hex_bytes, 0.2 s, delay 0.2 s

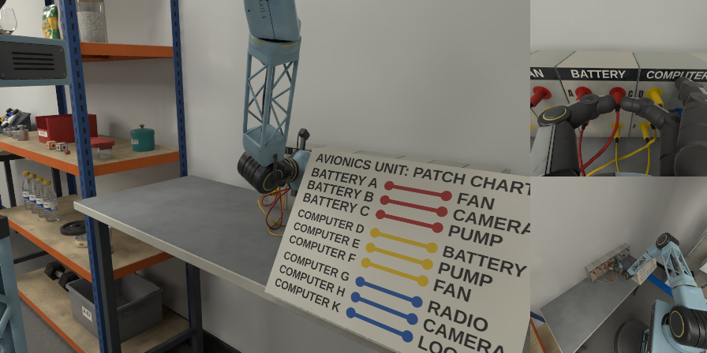R 176 257 1100, 67 18 72, 73 3 -69, 5, tips 0 -16 159, 30 95 176, 0 12 162, -30 94 176. Base. Camera 412, 0 24 97, 100 1 0

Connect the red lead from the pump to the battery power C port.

8027FF80C800800800FFF8008008008008008008008008008008008007FC8007FD
